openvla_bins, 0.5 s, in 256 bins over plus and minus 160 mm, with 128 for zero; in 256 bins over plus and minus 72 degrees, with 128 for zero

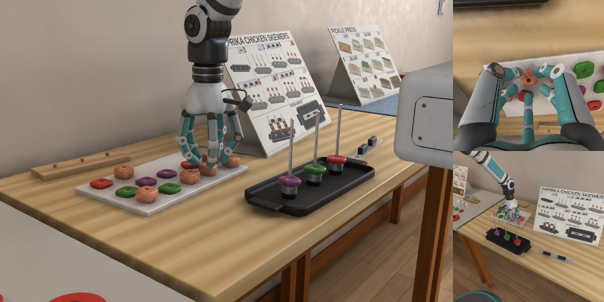R -36 9 962, -1 96 29, -99 -4 12, 43, tips 0 -30 147, 28 -9 147, 17 24 147, -17 24 147, -28 -9 147. Base. Camera 334, 0 -96 -29

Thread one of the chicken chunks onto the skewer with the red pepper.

128 138 131 128 128 128 67 128 130 128 127 128 128 127 127 128 129 126 128 130 128 128 128 128 128
